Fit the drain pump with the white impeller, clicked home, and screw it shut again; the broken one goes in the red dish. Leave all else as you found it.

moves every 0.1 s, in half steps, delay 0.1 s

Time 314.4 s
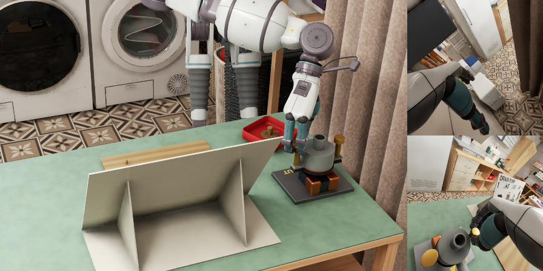C533 R569726597501600499444500417015t516540652i534574654m509578654e481655678 L741711694500600500489500599119t521513652i530370654m506370654e678716790

R498498502 L498496500
Rt512528490
R500500500i497486495m500489495
hold
R504500500500500500500
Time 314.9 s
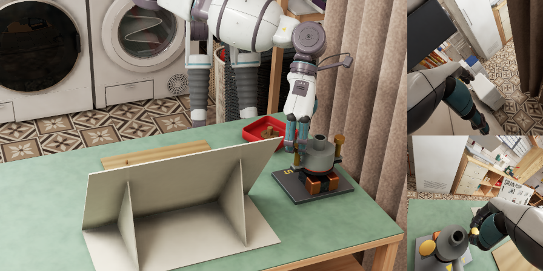C533 R568726597502600499463500407016t522540653i534575655m508575653e477655677 L740711694500600500489500599119t521513652i530370654m506370654e678716790

hold
hold
hold
R500500500500500500500
hold
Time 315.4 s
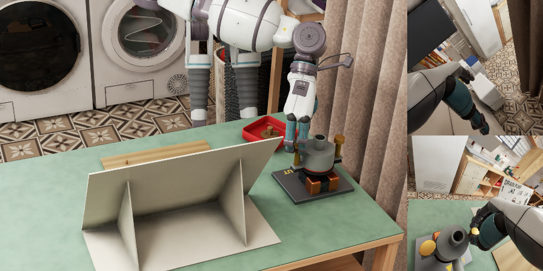C533 R568726597501600499463500407016t521540653i534575655m508575653e476655677 L740711694500600500489500599119t521513652i530370654m506370654e678716790

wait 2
Rt504520494i498490497m500492497
R502500500t501506498i499497499m500498499
Rt500499500i500501500m500501500
R502500500502500498500
Ri500501500m500501500
Rt501500500m500501500
